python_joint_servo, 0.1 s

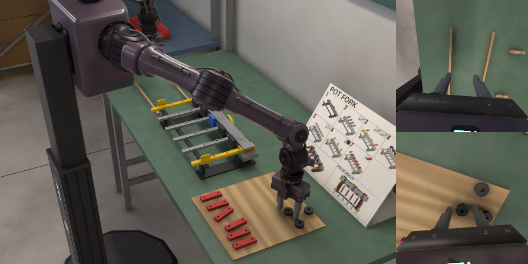R joints 78 71 -119 63 -51 13 -109, 406 -588 18, 0 0 -100, 30 -95 0, 49. L joints 111 75 -128 112 -72 -2 30, 396 368 149, 0 1 -100, 100 -9 0, 54. Torso joints 858. Base. Camera -396 -1476 1084, 40 73 -55, 87 -50 -3
right.servo_j([1.365, 1.235, -2.076, 1.103, -0.899, 0.232, -1.905])
right.gripper.move(0.049)
left.servo_j([1.930, 1.306, -2.226, 1.953, -1.254, -0.032, 0.521])
left.gripper.move(0.054)
torso.move(0.858)
base.move(0.000, 0.000, 0.000)

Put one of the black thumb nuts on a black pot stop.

right.servo_j([1.363, 1.236, -2.076, 1.106, -0.895, 0.227, -1.904])
right.gripper.move(0.009)
left.servo_j([1.930, 1.307, -2.226, 1.954, -1.254, -0.032, 0.521])
